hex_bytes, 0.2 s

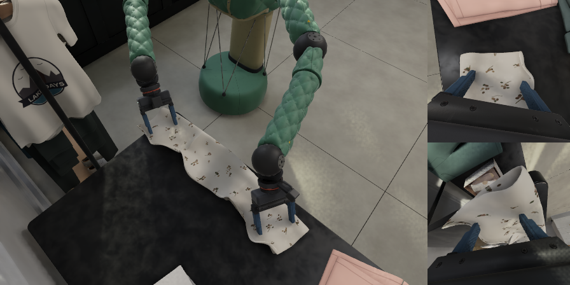R -173 825 611, 26 78 -57, 88 5 46, 85. L 197 826 255, 19 78 -60, -94 -4 -34, 98. Camera 1680, 1 84 55, 100 -2 0

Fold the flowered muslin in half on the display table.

8147DA7FA7EE6E681D2427EB80D80A8407F38321CF
